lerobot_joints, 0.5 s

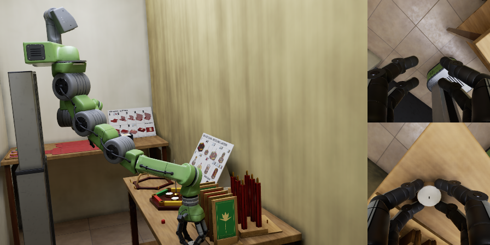R joints 45 28 13 41 150 97 -30, 444 -558 18, 0 0 -100, -71 70 0, 14, tips 19 -14 146, 18 16 147, -18 16 146, -18 -15 146. L joints 70 -17 79 45 128 137 -167, 223 591 201, -1 0 -100, 71 -71 0, 30, tips 18 23 147, 18 -23 147, -18 -23 147, -18 23 147. Torso joints 759. Base. Camera 54 -1760 642, 30 94 -14, 95 -31 -6
{"right_j1.pos": 44.8, "right_j2.pos": 27.5, "right_j3.pos": 13.0, "right_j4.pos": 40.9, "right_j5.pos": 150.3, "right_j6.pos": 97.4, "right_j7.pos": -29.8, "right_grip.pos": 11, "right_thumb_x.pos": 18.9, "right_thumb_y.pos": -14.0, "right_thumb_z.pos": 146.3, "right_index_x.pos": 18.4, "right_index_y.pos": 16.1, "right_index_z.pos": 146.5, "right_middle_x.pos": -18.4, "right_middle_y.pos": 16.0, "right_middle_z.pos": 146.2, "right_ring_x.pos": -18.4, "right_ring_y.pos": -14.9, "right_ring_z.pos": 146.4, "left_j1.pos": 70.1, "left_j2.pos": -16.7, "left_j3.pos": 78.9, "left_j4.pos": 44.9, "left_j5.pos": 128.1, "left_j6.pos": 137.0, "left_j7.pos": -167.0, "left_grip.pos": 24, "left_thumb_x.pos": 18.4, "left_thumb_y.pos": 23.1, "left_thumb_z.pos": 146.9, "left_index_x.pos": 18.4, "left_index_y.pos": -22.8, "left_index_z.pos": 146.6, "left_middle_x.pos": -18.4, "left_middle_y.pos": -22.8, "left_middle_z.pos": 146.6, "left_ring_x.pos": -18.4, "left_ring_y.pos": 22.8, "left_ring_z.pos": 146.6, "t1.pos": 758.8, "forward.pos": 0.0, "left.pos": 0.0, "turn_left.pos": 0.0}

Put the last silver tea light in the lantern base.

{"right_j1.pos": 44.9, "right_j2.pos": 23.6, "right_j3.pos": 18.7, "right_j4.pos": 45.0, "right_j5.pos": 146.6, "right_j6.pos": 105.5, "right_j7.pos": -33.5, "right_grip.pos": 0, "right_thumb_x.pos": 18.7, "right_thumb_y.pos": -7.7, "right_thumb_z.pos": 144.2, "right_index_x.pos": 18.4, "right_index_y.pos": 6.9, "right_index_z.pos": 143.7, "right_middle_x.pos": -18.4, "right_middle_y.pos": 8.2, "right_middle_z.pos": 143.7, "right_ring_x.pos": -18.4, "right_ring_y.pos": -5.3, "right_ring_z.pos": 142.8, "left_j1.pos": 70.1, "left_j2.pos": -16.8, "left_j3.pos": 79.0, "left_j4.pos": 44.9, "left_j5.pos": 128.1, "left_j6.pos": 137.0, "left_j7.pos": -167.0, "left_grip.pos": 24, "left_thumb_x.pos": 18.4, "left_thumb_y.pos": 23.0, "left_thumb_z.pos": 147.1, "left_index_x.pos": 18.4, "left_index_y.pos": -23.2, "left_index_z.pos": 146.3, "left_middle_x.pos": -18.4, "left_middle_y.pos": -23.2, "left_middle_z.pos": 146.3, "left_ring_x.pos": -18.4, "left_ring_y.pos": 23.2, "left_ring_z.pos": 146.3, "t1.pos": 758.9, "forward.pos": 0.0, "left.pos": 0.1, "turn_left.pos": 0.0}
